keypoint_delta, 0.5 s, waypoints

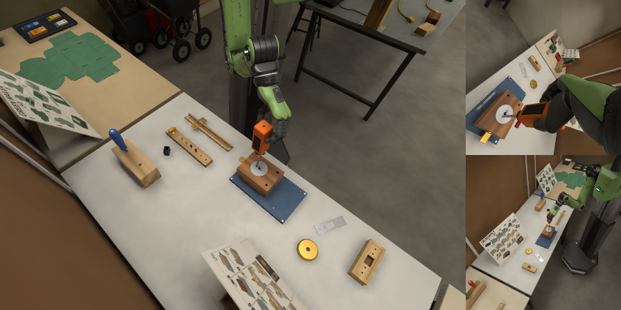R 99 540 425, -31 91 -26, 71 4 -70, 36, tips 16 19 124, 21 70 125, 5 70 125, -12 69 121. Base. Camera 806, 0 84 54, 100 -1 0

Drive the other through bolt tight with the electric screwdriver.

R500503500511501489489500511t503537488i499479494m500490497r500495499 B500500500
